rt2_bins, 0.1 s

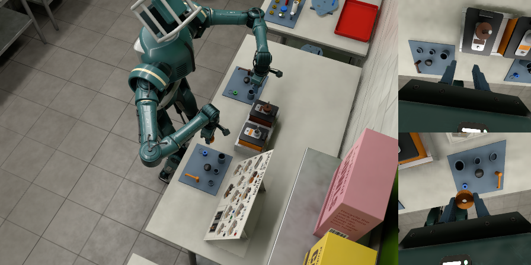R 340 -230 203, 0 0 -100, 1 -100 0, 39. L 451 112 230, 0 0 -100, -12 -99 0, 38. Base. Camera 664 -1018 1679, -22 46 -86, 91 41 -2

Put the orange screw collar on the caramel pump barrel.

0 138 137 133 128 128 128 254 119 134 122 128 128 135 167 128 128 128
